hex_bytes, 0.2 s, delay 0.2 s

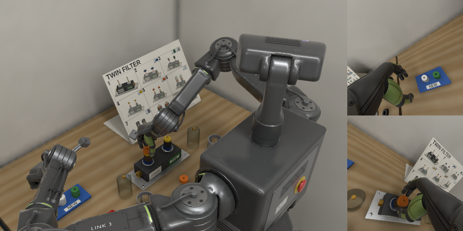R -87 917 962, -1 100 0, -52 0 85, 39, tips 15 20 124, 24 74 125, 6 74 125, -10 41 60, -22 40 54. L -366 892 762, 0 100 0, 84 0 -55, 47, tips 15 -16 124, 24 -78 125, 6 -77 125, -10 -40 66, -22 -39 60. Base. Camera 1862, 0 62 78, 100 -1 0

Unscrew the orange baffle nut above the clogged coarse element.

7FA8028078017F9D179698008008008008008008008008008017F88138077FC80E800800800800800800821800800800800800800800800800800800800800800800800800800
